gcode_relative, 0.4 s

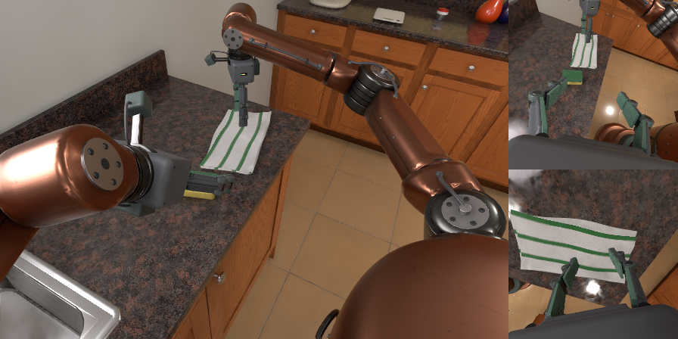R 660 -529 975, -2 -2 -100, 63 -78 1, 71. L 525 -113 1139, 9 -75 -66, -99 -11 -1, 110. Camera 282 189 1511, 29 -66 -69, -89 -45 5

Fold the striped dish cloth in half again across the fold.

T1 G91 G1 X-13.2 Y22.3 Z7.4 A0.4 B-0.2 C-16.2 S76.8
T2 G91 G1 X0.0 Y0.0 Z0.0 A0.0 B0.0 C0.0 S110.8
